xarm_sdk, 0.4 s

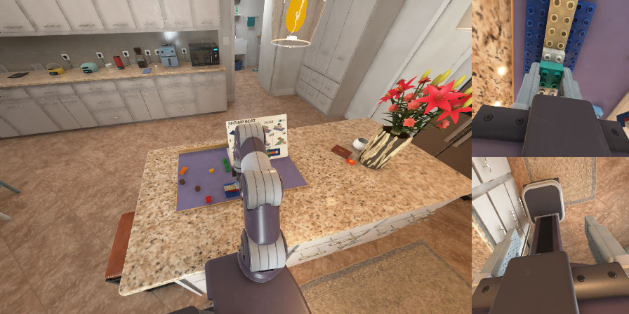R 329 -114 1221, 0 0 -100, 0 -100 0, 94. L 112 602 1000, 0 1 -100, 2 100 1, 31. Base. Head 76 45. Camera -41 81 1743, 17 69 -70, 97 -24 0
right.set_servo_cartesian([328.9, -114.2, 1220.9, 179.9, 0.0, 0.0])
right.set_gripper_position(850)
left.set_servo_cartesian([112.3, 602.3, 1000.2, 179.6, 0.0, 179.0])
left.set_gripper_position(277)
base.move(0.0, 0.0, 0.0)
head.move(76.0, 44.7)

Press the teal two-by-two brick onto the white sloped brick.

right.set_servo_cartesian([329.8, -115.1, 1220.4, 179.9, 0.1, 0.0])
left.set_servo_cartesian([112.4, 602.1, 989.7, 180.1, 0.1, 179.1])
left.set_gripper_position(187)
base.move(0.1, 0.0, 0.0)
